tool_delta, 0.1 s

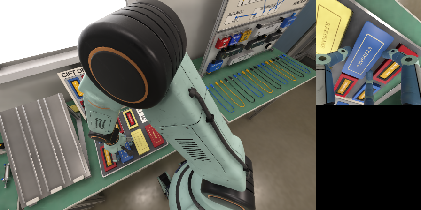R -186 655 178, 0 100 1, -89 0 -45, 67, tips 0 -48 147, 31 22 146, -31 21 146. Base. Head -28 56. Camera 1516, 0 83 56, 100 0 0

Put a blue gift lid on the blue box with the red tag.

R499501504500500500485t500511499i500493499m501493499
